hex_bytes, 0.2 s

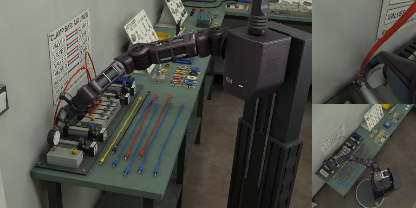R -360 820 1420, -49 79 -36, -35 20 91, 1, tips 11 29 104, 15 49 105, 5 37 54, -8 33 49, -17 32 45. Base. Camera 924, 1 45 89, 100 -3 0

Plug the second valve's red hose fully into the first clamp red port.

81C7EA7EF800800800FE1800800800800800800800800800800800800800800800800800800
